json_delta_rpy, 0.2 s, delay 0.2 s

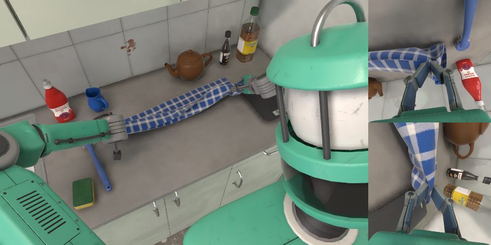R 650 -311 101, 73 -7 -68, 63 -29 72, 4. L 610 249 112, 57 3 -82, -5 100 0, 5. Base. Camera 12 226 884, 55 -24 -80, -40 -92 0

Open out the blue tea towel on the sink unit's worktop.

{"right": {"position": {"x": -23.2, "y": -1.1, "z": -19.2}, "rotation": {"roll": -1.5, "pitch": 1.9, "yaw": -0.5}, "grip": 0.00}, "left": {"position": {"x": -25.0, "y": -1.6, "z": -23.0}, "rotation": {"roll": 0.1, "pitch": 3.1, "yaw": 0.0}, "grip": 0.00}}
